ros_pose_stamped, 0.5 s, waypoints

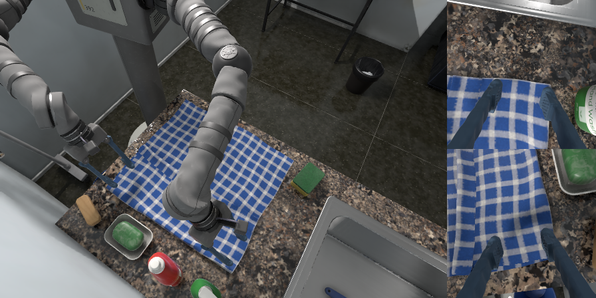R 555 289 53, 9 49 -87, 98 -20 -1, 57. L 629 676 53, 10 51 -85, 98 -21 -1, 57. Camera 744 660 774, -46 -14 -87, -36 93 4
right_pose: {position: {x: 0.5545, y: 0.2890, z: 0.0528}, orientation: {x: -0.749, y: -0.610, z: -0.198, w: 0.166}}
right_gripper: {position: 0.0573}
left_pose: {position: {x: 0.6292, y: 0.6763, z: 0.0533}, orientation: {x: -0.748, y: -0.606, z: -0.209, w: 0.174}}
left_gripper: {position: 0.0568}

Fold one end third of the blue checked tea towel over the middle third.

right_pose: {position: {x: 0.5621, y: 0.2896, z: 0.0241}, orientation: {x: -0.749, y: -0.609, z: -0.203, w: 0.163}}
left_pose: {position: {x: 0.6352, y: 0.6756, z: 0.0237}, orientation: {x: -0.747, y: -0.606, z: -0.214, w: 0.173}}
